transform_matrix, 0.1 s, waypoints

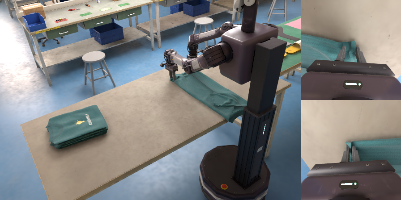R 634 -108 18, 1 0 -100, -100 0 -1, 8. L 629 102 16, -15 0 -99, 99 -1 -15, 31. Base. Camera -882 1193 1147, 71 -40 -58, -54 -84 -8
right matrix: -0.005 -1.000 0.008 0.634 -1.000 0.005 0.002 -0.108 -0.002 -0.008 -1.000 0.018; gripper: 0.008
left matrix: 0.006 0.989 -0.150 0.629 1.000 -0.006 0.001 0.102 0.001 -0.150 -0.989 0.016; gripper: 0.031
base: 0.000 0.000 0.000

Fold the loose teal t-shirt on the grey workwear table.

right matrix: 0.004 -1.000 0.003 0.633 -1.000 -0.004 -0.002 -0.108 0.002 -0.003 -1.000 0.016; gripper: 0.006
left matrix: 0.006 0.990 -0.138 0.630 1.000 -0.006 -0.002 0.102 -0.003 -0.138 -0.990 0.014
base: 0.001 0.000 0.000
